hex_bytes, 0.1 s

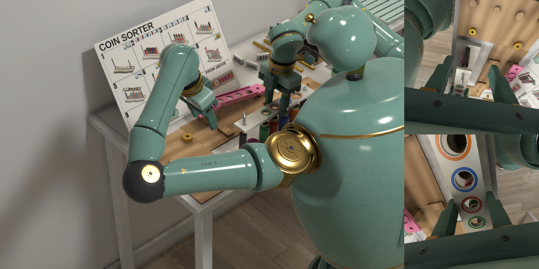R 192 1109 1431, -6 100 -4, 65 1 -76, 43. L 1 1023 1276, 27 94 22, -64 0 77, 55. Base. Camera 1241, 0 64 76, 100 0 0

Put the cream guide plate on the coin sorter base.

8057FF815800800800B298008008008008008007F7800800800
